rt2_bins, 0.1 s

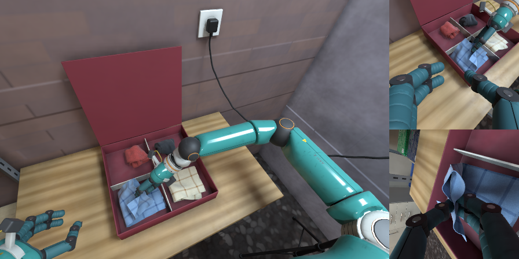R 535 172 822, 7 73 -68, 33 -66 -67, 0, tips 0 -5 146, 12 5 148, -12 6 148. L 484 346 960, 50 -55 -67, -74 -67 0, 30, tips 0 24 146, 12 -23 147, -12 -23 147. Base. Camera 252 191 1447, 53 -39 -75, -51 -85 8

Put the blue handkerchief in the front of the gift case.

0 128 125 126 130 124 132 255 128 128 128 128 128 128 128 128 128 128 128 128 128 128 128 194 128 128 128 128 128 128 128 128 128 128 128 128
